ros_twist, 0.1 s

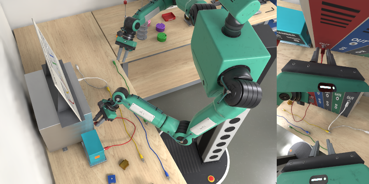R 479 -305 177, 37 51 -78, 80 -60 -1, 25. L 652 28 64, 64 19 -75, 28 -96 0, 25. Base. Camera 611 823 1327, -13 -60 -79, -99 17 4

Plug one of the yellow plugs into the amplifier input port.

right_twist: {linear: {x: 0.038, y: 0.050, z: -0.033}, angular: {x: 0.00, y: 0.01, z: -0.70}}
right_gripper: {position: 0.025}
left_twist: {linear: {x: -0.075, y: 0.013, z: 0.066}, angular: {x: 0.00, y: 0.00, z: 0.00}}
left_gripper: {position: 0.025}
cmd_vel: {linear: {x: 0.000, y: 0.000}, angular: {z: 0.00}}
